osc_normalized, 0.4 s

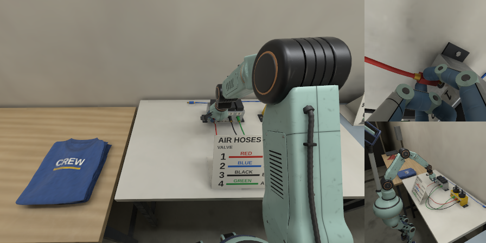R 558 -102 60, 29 -7 -96, 92 -25 30, 19, tips 0 28 101, 12 -1 141, -12 -1 141. Base. Camera 48 193 670, 66 -15 -74, -22 -98 0

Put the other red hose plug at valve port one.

[0.013, -0.002, -0.001, 0.000, 0.000, 0.000, 0.95, 0.000, 0.000, 0.000, 0.000, 0.000, 0.000, 0.000, 0.000, 0.000, 0.000, 0.000, 0.000]
